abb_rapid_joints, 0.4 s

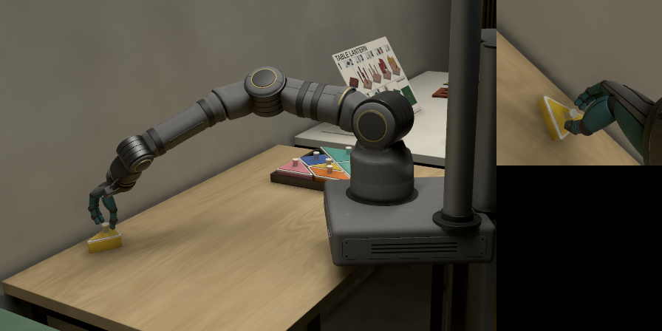R joints -149 -77 -123 65 -107 56 82, 674 -82 858, 3 -7 -100, 80 -59 7, 32, tips 12 17 105, 17 62 105, 4 62 105. Torso joints 578. Base. Camera 258 1471 1497, 5 -95 -31, -100 -4 -4
MoveAbsJ [-149.0,-76.8,-122.9,64.6,-106.8,56.0,81.9], vmax, fine, tool0;
g_MoveTo 31.9;
Set_thumb [12.5,17.2,104.5];
Set_index [17.4,61.7,105.0];
Set_middle [3.7,61.9,105.1];
Set_torso [578.4];
Set_base [0.0,0.0,0.0];

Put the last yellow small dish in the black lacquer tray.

MoveAbsJ [-149.4,-77.7,-123.5,64.0,-107.5,55.4,82.6], vmax, fine, tool0;
g_MoveTo 32.3;
Set_thumb [12.6,17.2,104.5];
Set_index [17.3,61.6,105.1];
Set_middle [3.7,62.0,105.1];
Set_base [0.1,0.0,0.0];
